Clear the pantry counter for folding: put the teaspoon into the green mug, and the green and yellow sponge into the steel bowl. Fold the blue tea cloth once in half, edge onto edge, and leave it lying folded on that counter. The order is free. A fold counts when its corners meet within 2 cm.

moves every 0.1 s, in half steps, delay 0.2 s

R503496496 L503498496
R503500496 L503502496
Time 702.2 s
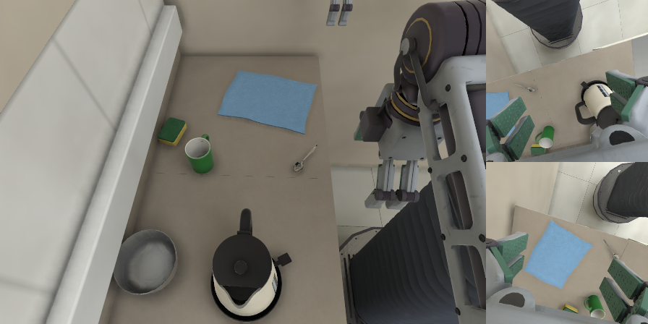C558 R555617441500600499493499400112e645601455 L547605309500600500493500400112e557581215

R503512496e493518499 L503512496e497516504
R503528498e493534499 L503528498e497532504
R503542498e496544500 L502542499e499544503
R502546499e497544499 L501546497e499546503
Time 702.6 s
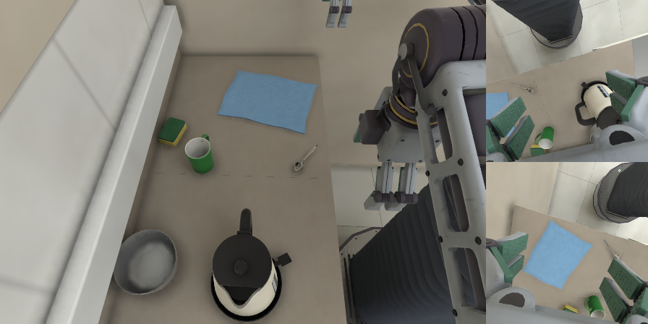C558 R555619441500600499493499400112e645602455 L547607309500600500493500400112e557582215

R503540498e496546500 L503542496e499544503
R503536496e493546499 L503538498e499544503
R503536496e493546499 L503536498e497542504
R503536496e493544499 L503536496e497542504
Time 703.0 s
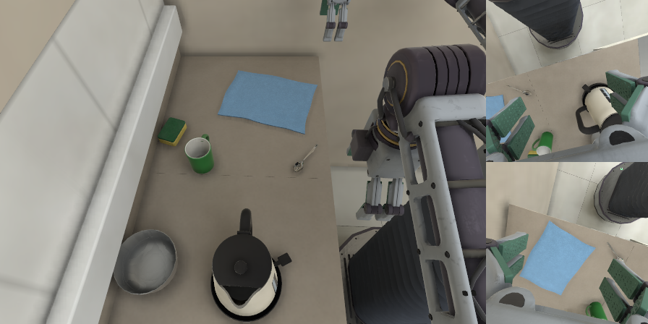C558 R555629441500600499493499400112e646611455 L546618309500600500493500400112e557591215

R503536498e493542499 L503536496e499540503
R503536498e493544499 L503538498e499540503
R502536499e493544499 L503538498e499540503
R501534497e491544500 L502534499e498540505
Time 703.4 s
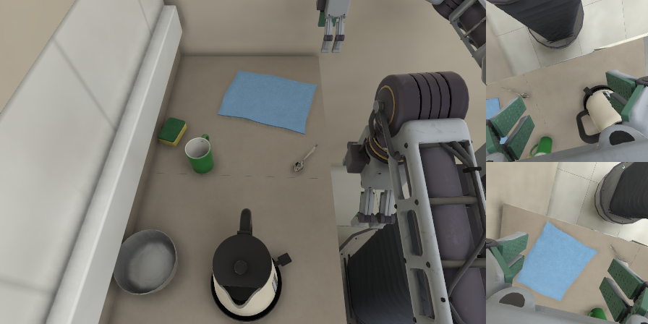C558 R555638441500600499493499400112e646620455 L547627309500600500493500400112e557600215

R503530496e491544500 L501530497e498538505
R503522498e487546501 L503522496e500534504
L503510496
hold
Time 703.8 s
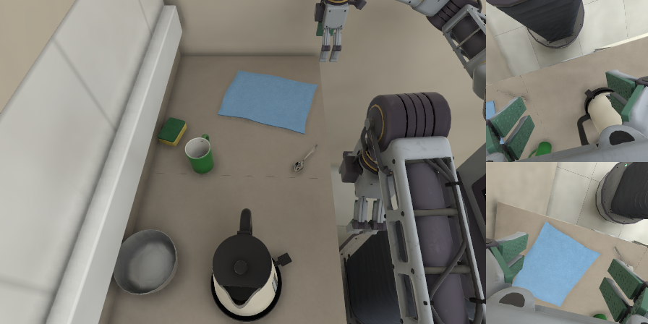C558 R555646441500600499493499400112e646628455 L546634309501600500493500400112e557608215

hold
hold
hold
R475506489501500506500
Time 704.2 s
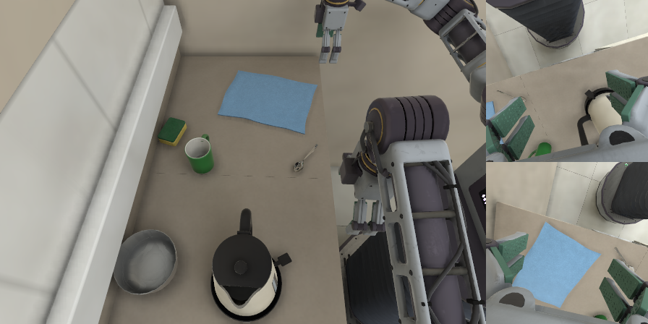C558 R555646441500600499493499400112e645631455 L547635309500600500493500400112e557610215

R448514481501502511500
R425520473503504514500
R412522469505504518500
R405524466505502520500
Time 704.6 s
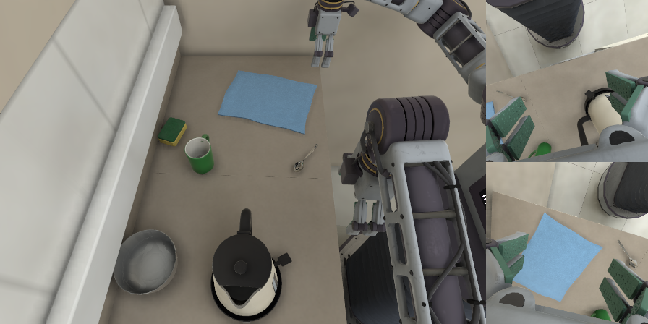C558 R548649439495600500492500400112e641634455 L547635309500600500493500400112e557610215

R405522466505502520500e434526484
R405522466505504520500
R403522467503504521500
R403524467503502521500
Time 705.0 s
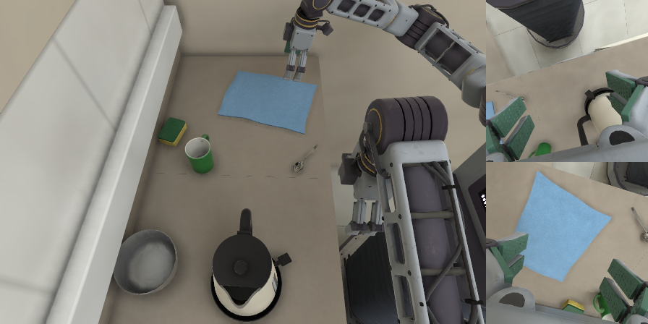C558 R527655432482598503489502401112e627640452 L546635309500600500493500400112e557611215

R403524467504502523500
R403522467504504523500
R402522465503504521500
R403522467505504520500
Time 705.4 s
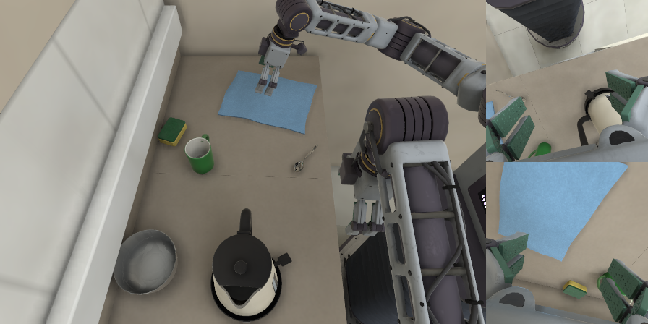C558 R505661426469595506487502401112e614646447 L546635309500600500493500400112e558611215

R403522467506504522500
R403522467504502523500
R403522467504502523500e450514460
R404522469503504521500
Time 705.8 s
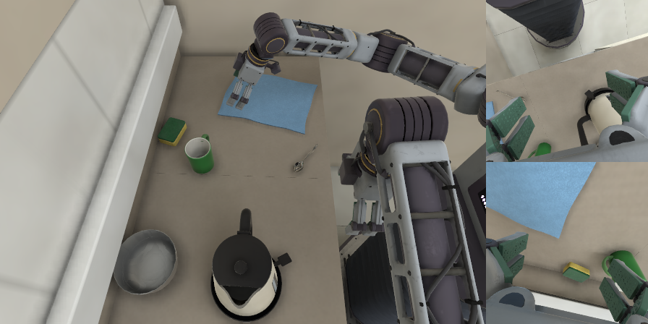C558 R484667419456589509484502401112e601651440 L546635309500600500493500400112e557611215

R404522469503504521500
R405522466503502521500
R405520466504502523500
R407520470504502523500
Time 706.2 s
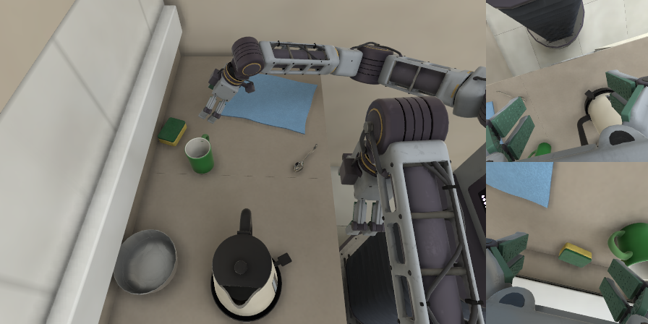C558 R463673413445582512481501402112e590654430 L546635309500600499493500400112e557611215

R414520470503502521500
R432514477503502517500
R452506484501502513500
R477500492
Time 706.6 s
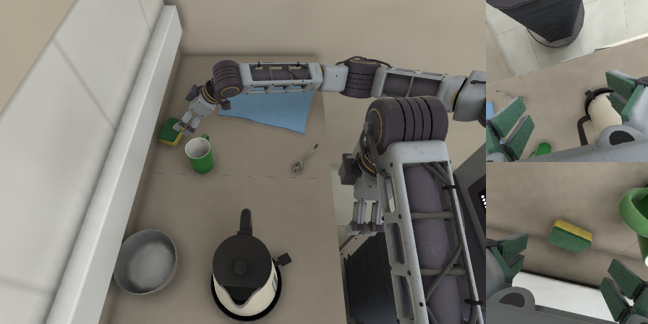C558 R443678407434574514480500402112e579656417 L546635309500600500493500400112e557610215

hold
hold
R503496501501500502500
R500498500
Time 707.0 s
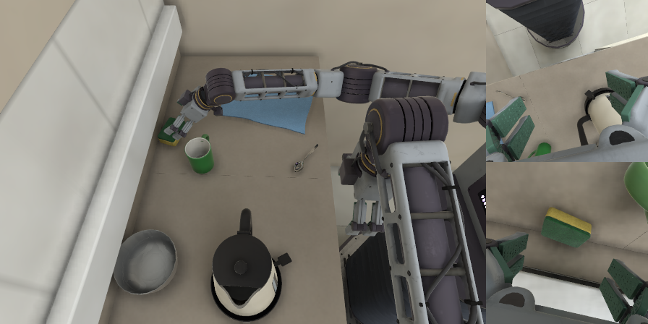C558 R438679405431571515479500402112e576656412 L547635309500600500493500400112e557610215

R494512506
R487528510500498500500
R482538513
R479540512500498500500
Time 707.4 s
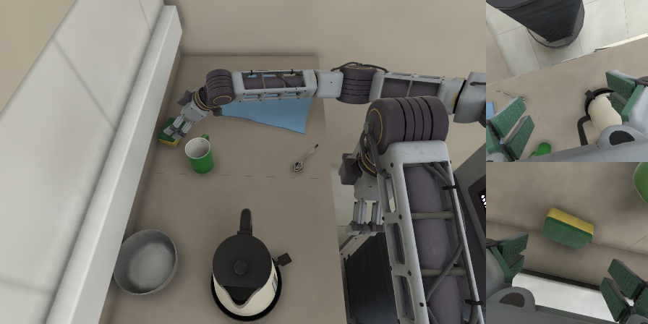C558 R437682407431571515479500402112e576656412 L547635309500600500493500400112e557610215

R480536509
R480532505
R483528503501500502500
R487522501501500502482
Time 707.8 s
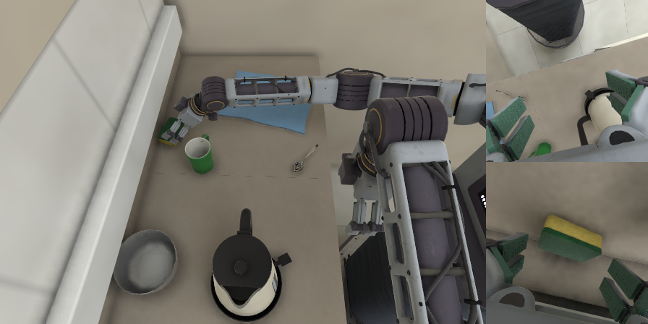C558 R432691409431571514480500402112e573656407 L546635309500600500493500400112e557610215

R496508500
R502496499501500502465
R506492499
R506494499500500500500
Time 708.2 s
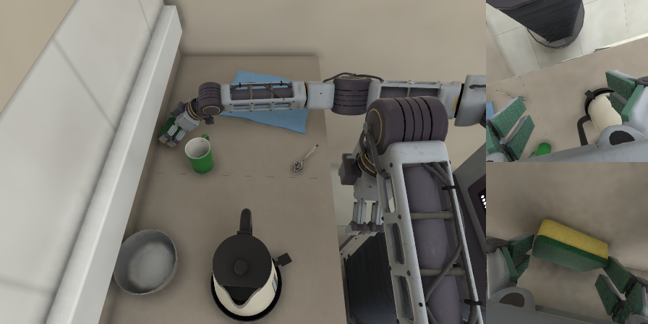C558 R429695410431571514481500402093e570656401 L546635309500600500493500400112e557610215

hold
R503496496
R504494495
R507490496
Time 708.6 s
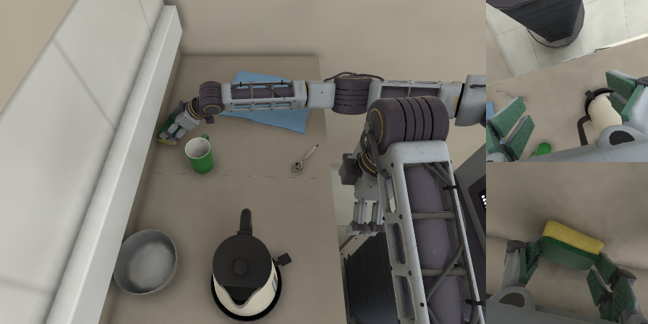C558 R429695410431571514481500402077e570656402 L547635309500600500493500400112e557610215

R516476496e504494511
R528460496e512494530
R540440494
R548432491
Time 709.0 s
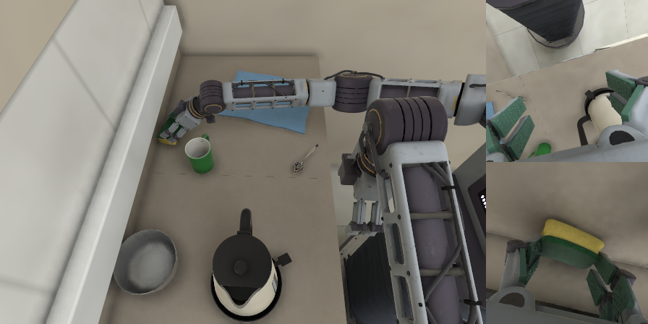C558 R431692409431571514481500402077e571656404 L546635309501600500493500400112e557611215

R547428490 L503496498
R542434490
R535448492
R525462495
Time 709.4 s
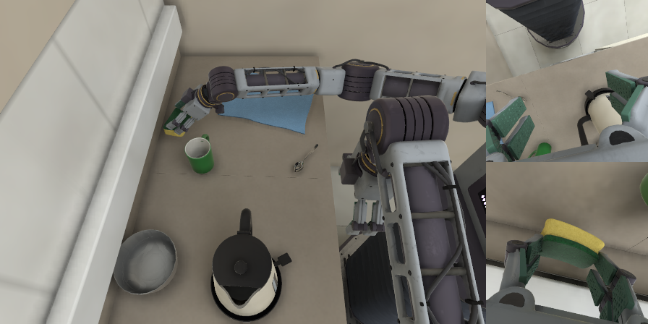C558 R440678408430570514481500402077e577656415 L547635309500600500493500400112e557610215

R514478497
hold
hold
hold
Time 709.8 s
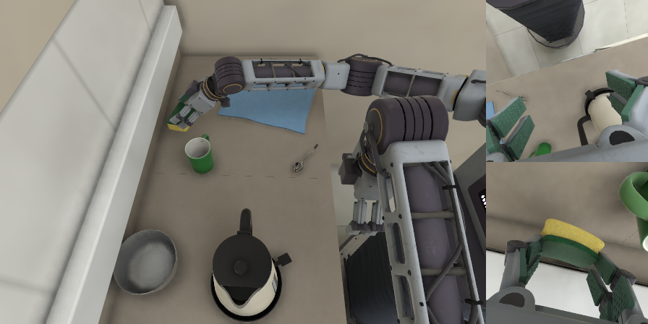C558 R444672407430571514481500402077e580655419 L547635309500600500493500400112e557610215

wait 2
R503494496
R504492495
hold
R503494498
hold
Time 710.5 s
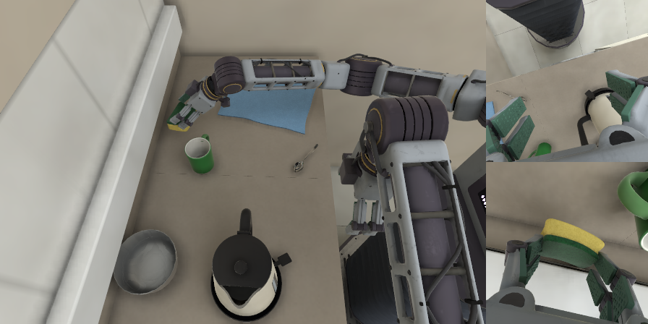C558 R444672407431571513481500402077e580655419 L547635309500600500493500400112e557610215

hold
R505484472500494500500
R507472443500488500500
R507466415497484499500
R506472400496480500500e483492478
R500480394497476502500
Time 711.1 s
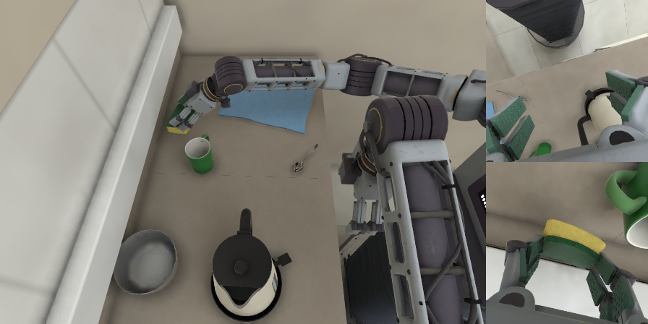C558 R444669401430571510485500401077e579654418 L546635309500600500493500400112e557610215

R497488389497472502500
R494494388496472500500
R494498388494474501500
R494498388495474503500
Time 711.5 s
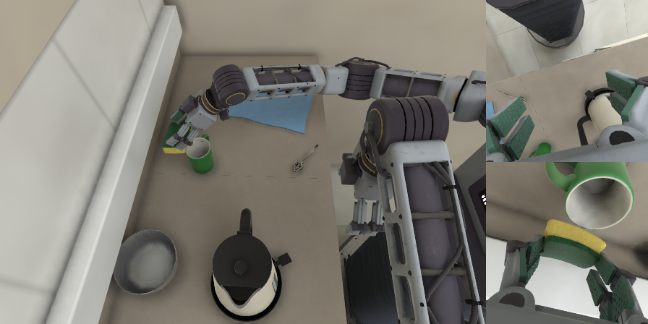C558 R444665379429570496502497400077e576654413 L547635309500600500493500400112e557610215

R494502391497476504500
R493504389497478504500e475498448
R492504392496480505500
R492508392496480505500
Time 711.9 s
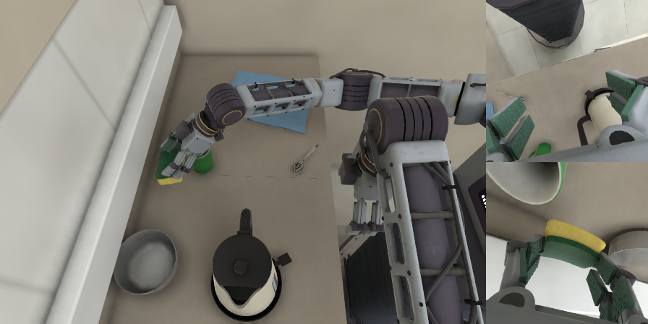C558 R442666355430569480521494402077e571655404 L546635309500600500493500400112e557610215

R490512393496482505500
R489512391497482504500
R489512391497482504500
R491510395496484505500
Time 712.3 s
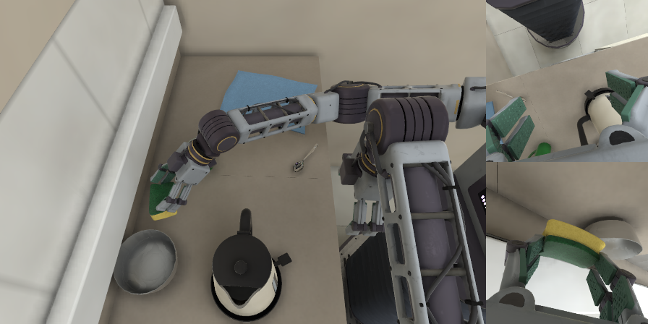C558 R439669332432567469535492407077e566655392 L546635309500600500493500400112e557610215

R492510404496486505500
R493506423497488504500
R497504446499492503500
R501500474499496503500
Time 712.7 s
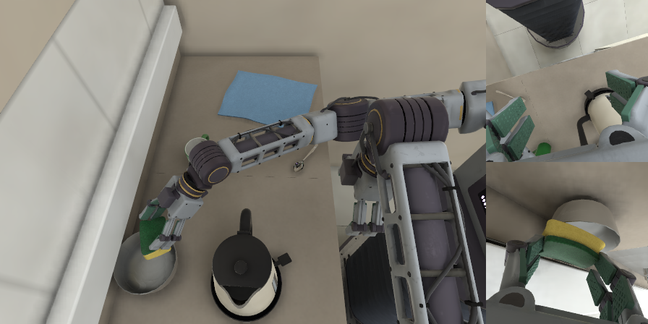C558 R436672309435564459547491412077e563654376 L546635309500600500493500400112e557610215

R503498494
hold
hold
hold
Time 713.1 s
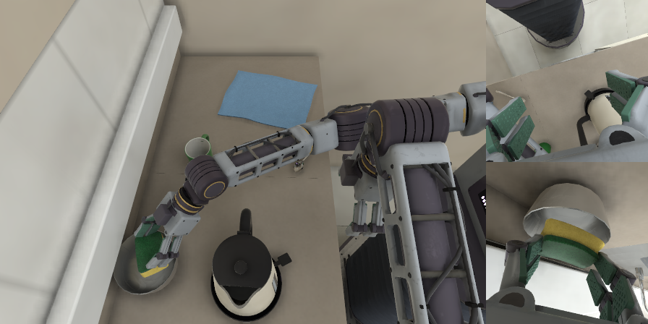C558 R435673302436563456550491414077e562653370 L546635308500600500493500400112e557610215

hold
R504496503
R505496504
hold
hold
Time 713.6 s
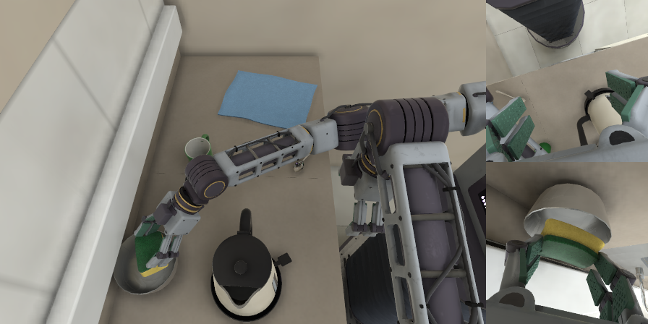C558 R435673302436563456550491414077e562653370 L546635309500600500493500400112e557610215

hold
R493508488498500501500
R483522478
R481532474498500501500
R483532482499500503500
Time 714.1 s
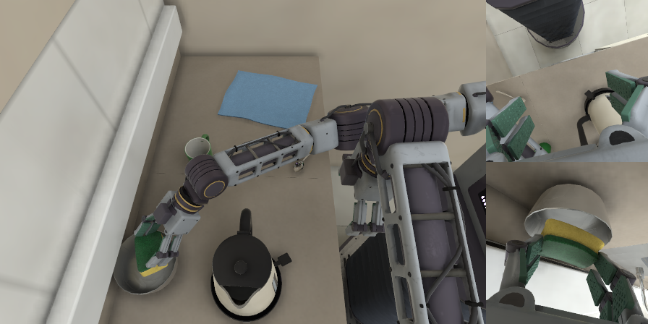C558 R434674302436562456550491414077e562653369 L547635309500600500493500400112e557610215

R490532490
R495528496501500502511
R502516499
R505500502498500501520
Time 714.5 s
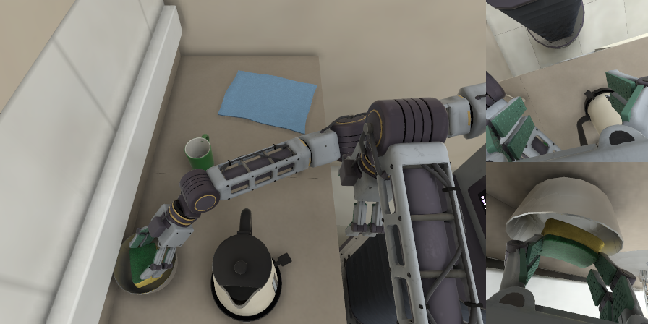C558 R430682297436562455551490414077e562650358 L546635308500600500493500400112e557610215

R508492502
hold
R506494503
R506496503
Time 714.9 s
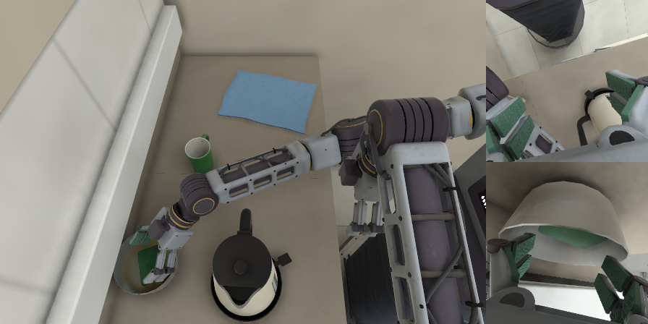C558 R429684297435561454551490415098e562650356 L546635309500600500493500400112e557610215

hold
hold
hold
hold
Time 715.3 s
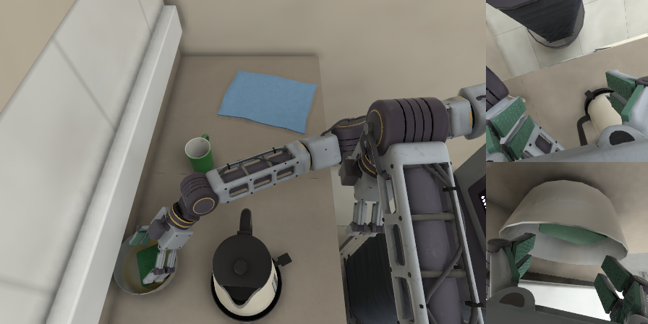C558 R429684297435561455551490414098e562650356 L546635309500600500493500400112e557610215

R509496504
R511496503
R511496503
hold
hold
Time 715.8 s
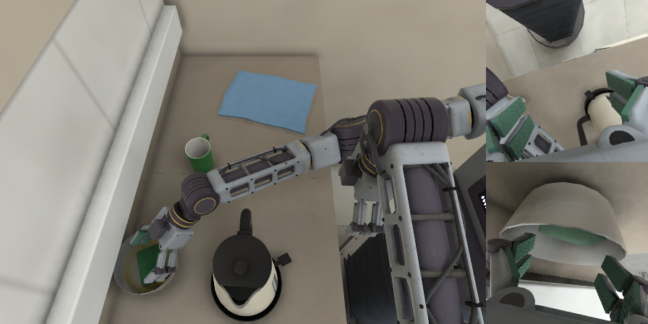C558 R430684297435561455551490414098e562651358 L546635309500600500493500400112e557610215

hold
R516476507
R528458514e498506549
R536450528e500510564
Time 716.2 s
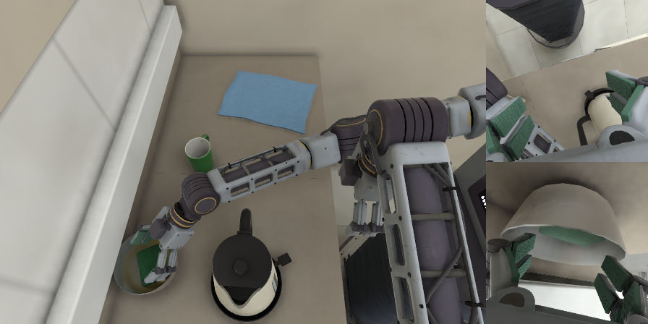C558 R430684297435561455551490414098e562651358 L546635309500600500493500400112e557610215

R541448536
R547448547
R551452558502500499500
R560458570503498498500
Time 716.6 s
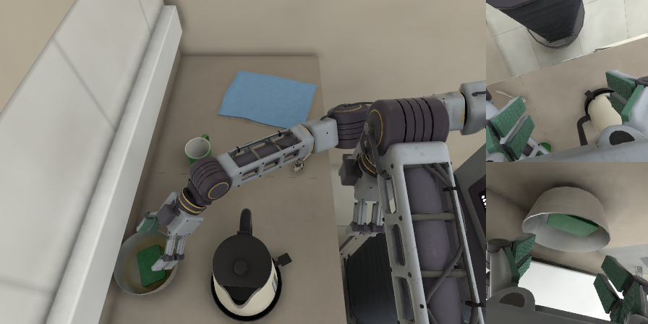C558 R437673303435561455551491414098e563655373 L547635309500600500493500400112e557610215

R570472571503496496500
R580486572504494495500
R585500569508492493500
R585506565508492493494e540512579
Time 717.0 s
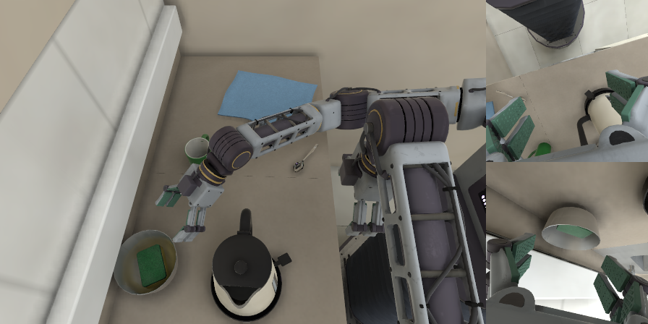C558 R451666317436563455552492415098e568659392 L546635309500600500493500400112e557610215

R586508564508492493500
R588508563509490492488
R589508565509490492500
R586510564508490493492
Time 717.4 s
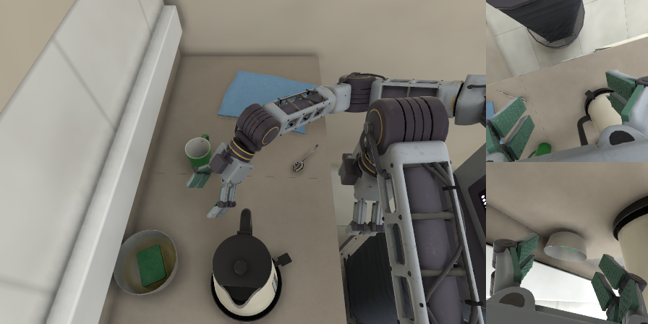C558 R469668331441568456556495417089e577663410 L547635309500600500493500400112e557611215

R586510564508490493500
R588510563509490492493
R588508563509492492500
R588508563507492492500
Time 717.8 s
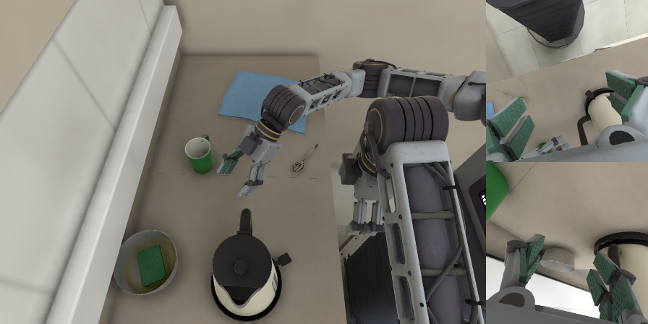C558 R487670345447572456561497421075e590664426 L547635309500600500493500400112e557611215

R588508563507490492500
R587508561508490493500e577470555
R588510563509490492500
R586508564508490493500
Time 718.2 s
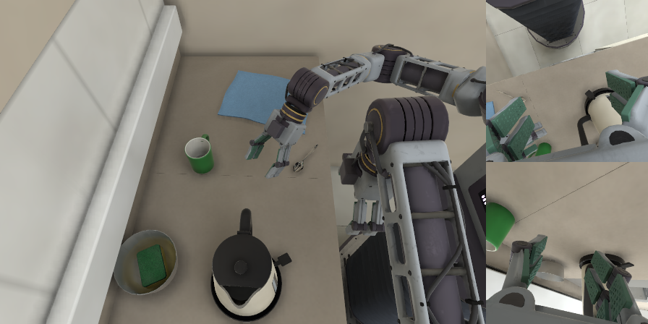C558 R506672358453577457566499425070e606662439 L547635309500600500493500400112e557611215

R584508560508490493500
R580506556507492492500
R576506554505492493500
R573506553506492494500
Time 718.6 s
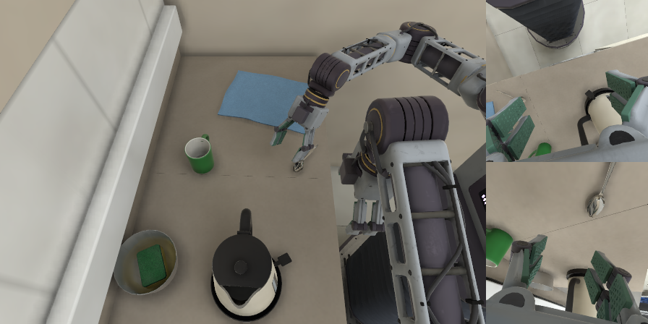C558 R524674372458581459571500429070e626652450 L547635309500600500493500400112e557611215

R570506550506492494500
R568504547506492494500
R563504543504492495500e569428496
R556504538504494495500e561450493
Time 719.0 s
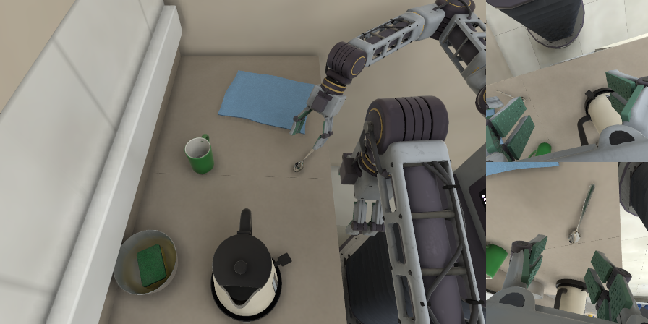C558 R539676383464584460574500433070e645635455 L547635309500600500493500400112e557611215

R543502531503496496500e543466492
R529500518503496496500e522480494
Re503494498
hold
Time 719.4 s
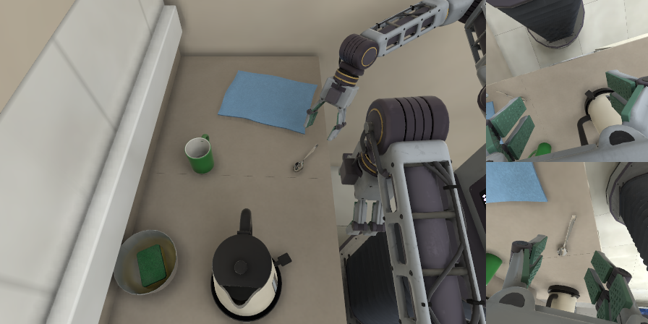C558 R550677391467586461577500436070e660621454 L547635309500600500493500400112e557611215

hold
hold
hold
R501498497
R499498494
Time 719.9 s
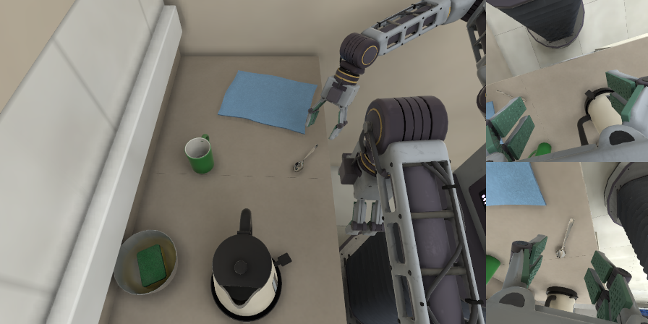C558 R550677391468587461577500437070e661620453 L546635309500600500493500400112e557611215

R497498495
hold
hold
hold
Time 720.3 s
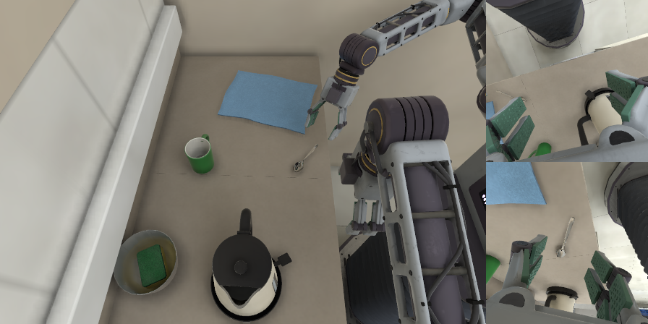C558 R550677391468587461577500437070e660620453 L547635309500600500493500400112e557611215

R497506490500500500489
R491516484500500500470
R485528478
R482534476500500500472
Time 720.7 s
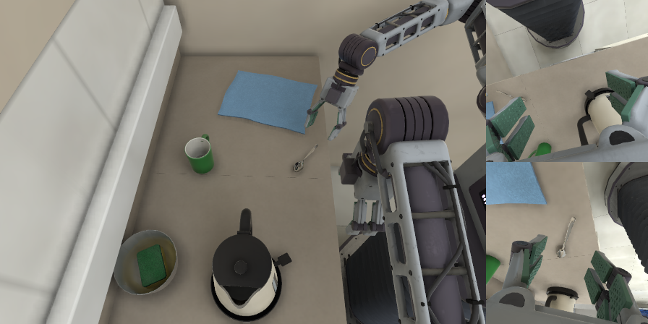C558 R549678390468587461577500437067e659621454 L547635309500600500493500400112e557611215

R482542476
R485546478
R490544483
R494536490501500502500
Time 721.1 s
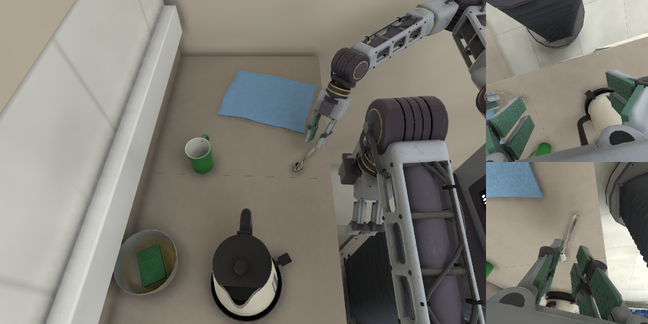C558 R545686386469587461577499437024e652628455 L546635309500600500493500400112e557611215

R500520496
hold
hold
hold
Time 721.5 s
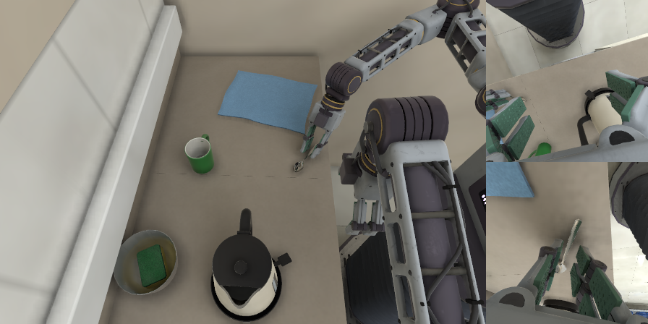C558 R543695384469587461578500437024e648633455 L547635309500600500493500400112e557611215

hold
R502500499
R501504497
R501506497
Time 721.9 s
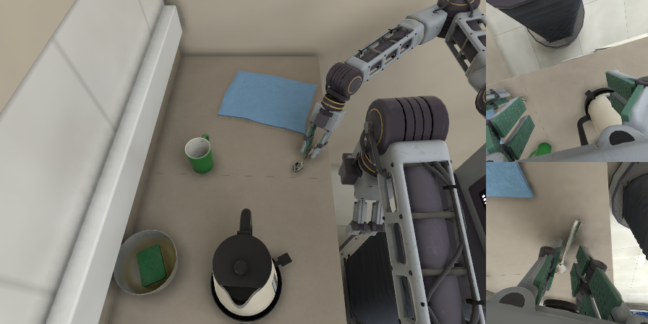C558 R543695384469587461577500437024e648633455 L547635309500600500493500400112e557611215

R503506498
R503506498
R503506498
R502496499
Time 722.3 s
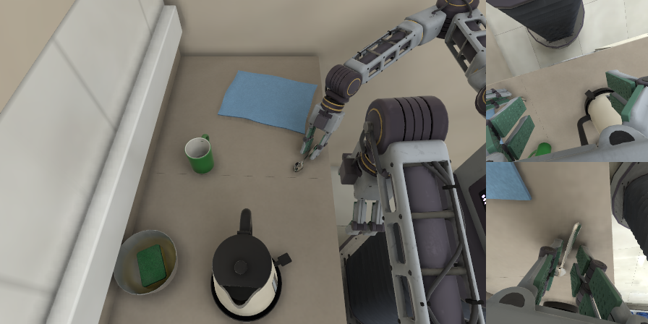C558 R543696384469587461577500437024e648633455 L546635309500600500493500400112e557611215

hold
hold
R503498496
hold
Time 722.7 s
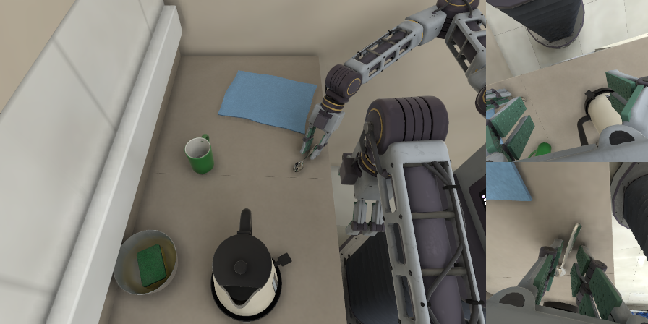C558 R543696384469587461577500437024e648633455 L546635309500600500493500400112e557611215

hold
R501498497500500500489
R500500496500500500476
R501500497
R503500498
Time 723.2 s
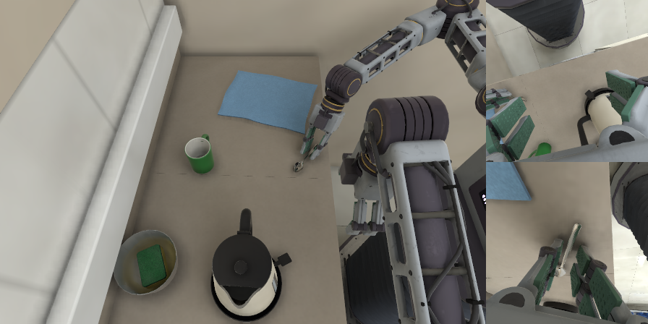C558 R543696384468587462577500437021e648633455 L547635309500600500493500400112e557611215

R504498500
R503494498
R502482499
R502464499
